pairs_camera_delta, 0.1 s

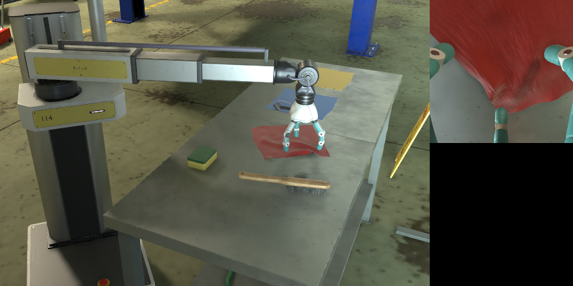R 290 -4 1578, 0 87 49, 82 -28 50, 110, tips 0 -65 147, 53 31 147, -54 31 147. Camera 792, 0 -88 -48

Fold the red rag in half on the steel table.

position x=+0 y=+10 z=+6 grip=+8 thumb thumb_x=+0 thumb_y=-2 thumb_z=-1 index index_x=+6 index_y=+3 index_z=-1 middle middle_x=-4 middle_y=+2 middle_z=-1
